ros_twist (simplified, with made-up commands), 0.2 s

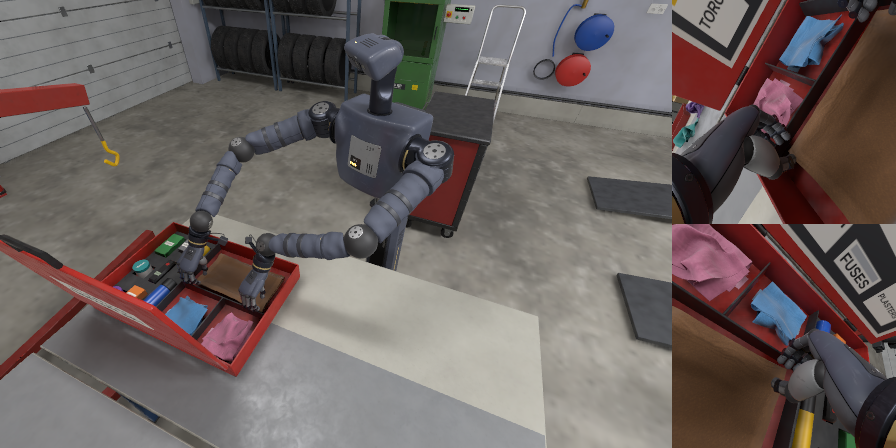R 664 -301 60, -8 -10 -99, 96 26 -10, 24, tips 16 28 124, 21 67 125, 4 66 125, -13 66 122, -28 68 109. L 587 -68 61, -10 11 -99, -99 5 10, 24, tips 15 -27 124, 21 -66 125, 4 -66 125, -13 -67 121, -27 -69 110. Base. Camera 880 546 982, -56 -49 -67, -66 75 1

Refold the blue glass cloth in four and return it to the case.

right_twist: {linear: {x: 0.019, y: 0.007, z: 0.036}, angular: {x: 0.00, y: 0.00, z: 0.00}}
right_gripper: {position: 0.030}
right_thumb: {thumb_x: -0.002, thumb_y: -0.008, thumb_z: 0.000}
right_index: {index_x: 0.000, index_y: 0.006, index_z: -0.002}
right_middle: {middle_x: 0.000, middle_y: 0.006, middle_z: -0.001}
right_ring: {ring_x: 0.000, ring_y: 0.008, ring_z: 0.000}
right_little: {little_x: -0.001, little_y: 0.007, little_z: 0.001}
left_twist: {linear: {x: 0.019, y: 0.002, z: 0.036}, angular: {x: 0.00, y: 0.00, z: 0.00}}
left_gripper: {position: 0.030}
left_thumb: {thumb_x: 0.000, thumb_y: 0.013, thumb_z: 0.001}
left_index: {index_x: 0.000, index_y: -0.016, index_z: 0.000}
left_middle: {middle_x: 0.000, middle_y: -0.014, middle_z: 0.000}
left_ring: {ring_x: 0.000, ring_y: -0.018, ring_z: 0.000}
left_little: {little_x: 0.000, little_y: -0.015, little_z: 0.000}
cmd_vel: {linear: {x: 0.000, y: 0.000}, angular: {z: 0.00}}
